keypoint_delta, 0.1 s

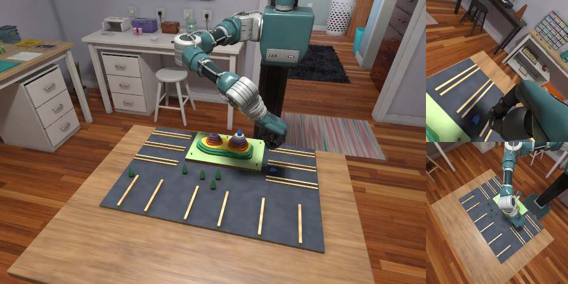R 189 538 699, 1 100 0, 100 -1 -1, 0, tips 15 41 124, 23 50 126, 7 50 124, -10 41 58, -21 40 53. Camera 667, 0 60 80, 100 0 0

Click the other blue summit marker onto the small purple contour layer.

R500500500463501501537500500t499461502i497544501m499490460r500500503l501499503
